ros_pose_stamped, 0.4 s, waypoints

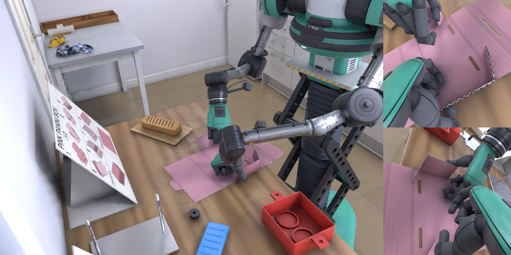R 433 -43 39, 5 0 -100, 51 86 3, 18, tips 17 23 106, 17 69 108, 6 44 74, -10 40 66, -21 39 59. L 473 72 2, -22 20 -95, 6 98 19, 26, tips 16 -18 106, 17 -74 106, 6 -44 74, -10 -40 66, -21 -39 60. Base. Camera 959 660 690, -42 -72 -55, -83 55 -8
right_pose: {position: {x: 0.4329, y: -0.0435, z: 0.0392}, orientation: {x: 0.265, y: 0.964, z: 0.007, w: 0.026}}
right_gripper: {position: 0.0183}
right_thumb: {thumb_x: 0.0168, thumb_y: 0.0231, thumb_z: 0.1061}
right_index: {index_x: 0.0169, index_y: 0.0693, index_z: 0.1077}
right_middle: {middle_x: 0.0063, middle_y: 0.0435, middle_z: 0.0742}
right_ring: {ring_x: -0.0099, ring_y: 0.0402, ring_z: 0.0658}
right_little: {little_x: -0.0214, little_y: 0.0390, little_z: 0.0594}
left_pose: {position: {x: 0.4725, y: 0.0724, z: 0.0015}, orientation: {x: -0.020, y: -0.988, z: -0.098, w: 0.115}}
left_gripper: {position: 0.0260}
left_thumb: {thumb_x: 0.0160, thumb_y: -0.0180, thumb_z: 0.1062}
left_index: {index_x: 0.0166, index_y: -0.0745, index_z: 0.1062}
left_middle: {middle_x: 0.0061, middle_y: -0.0436, middle_z: 0.0739}
left_ring: {ring_x: -0.0100, ring_y: -0.0401, ring_z: 0.0662}
left_little: {little_x: -0.0210, little_y: -0.0391, little_z: 0.0597}
base: {forward: 0.0000, left: 0.0000, turn_left: 0.000}

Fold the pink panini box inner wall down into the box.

right_pose: {position: {x: 0.3858, y: -0.0724, z: 0.0724}, orientation: {x: 0.173, y: 0.975, z: 0.036, w: 0.133}}
right_gripper: {position: 0.0275}
right_thumb: {thumb_x: 0.0158, thumb_y: 0.0165, thumb_z: 0.1068}
right_index: {index_x: 0.0159, index_y: 0.0772, index_z: 0.1077}
right_middle: {middle_x: 0.0063, middle_y: 0.0434, middle_z: 0.0743}
right_ring: {ring_x: -0.0099, ring_y: 0.0402, ring_z: 0.0652}
right_little: {little_x: -0.0212, little_y: 0.0390, little_z: 0.0594}
left_pose: {position: {x: 0.4715, y: 0.0722, z: -0.0104}, orientation: {x: -0.016, y: -0.986, z: -0.114, w: 0.121}}
left_gripper: {position: 0.0354}
left_thumb: {thumb_x: 0.0158, thumb_y: -0.0181, thumb_z: 0.1061}
left_index: {index_x: 0.0126, index_y: -0.0932, index_z: 0.1115}
left_middle: {middle_x: 0.0064, middle_y: -0.0437, middle_z: 0.0743}
left_ring: {ring_x: -0.0104, ring_y: -0.0402, ring_z: 0.0664}
left_little: {little_x: -0.0206, little_y: -0.0391, little_z: 0.0598}
base: {forward: 0.0000, left: -0.0005, turn_left: -0.001}
